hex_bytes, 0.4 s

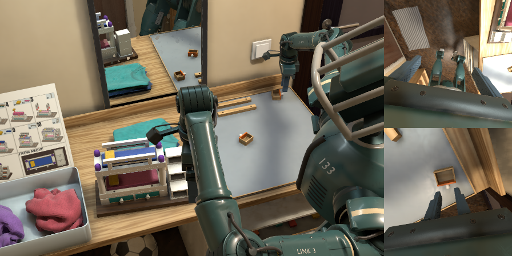R 357 1143 1579, 0 100 0, 1 0 100, 28. L -3 770 729, 0 100 0, 9 0 100, 110. Base. Camera 1205, -1 65 76, 100 1 0

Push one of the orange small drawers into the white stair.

8157F6925800800800BED800800800800800800000800800800
